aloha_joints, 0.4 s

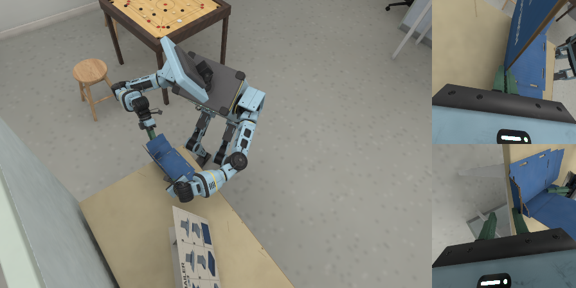R joints 98 53 -46 132 81 -80 94, 466 -147 910, 35 51 -79, 26 76 60, 34. L joints 116 18 -66 50 -64 98 -67, 614 75 879, -36 -62 -70, -93 32 19, 3. Torso joints 280. Base. Camera 1119 544 2251, -50 -23 -83, -48 88 4
[2.026, 0.306, -1.147, 0.875, -1.119, 1.712, -1.174, 0.02, 1.706, 0.932, -0.800, 2.310, 1.421, -1.398, 1.636, 0.31, 0.280, 0.000, 0.000, 0.000]

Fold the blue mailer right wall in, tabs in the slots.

[2.022, 0.307, -1.147, 0.877, -1.119, 1.709, -1.174, 0.00, 1.952, 0.696, -0.943, 2.162, 1.454, -1.727, 1.723, 0.36, 0.281, 0.000, 0.000, 0.000]
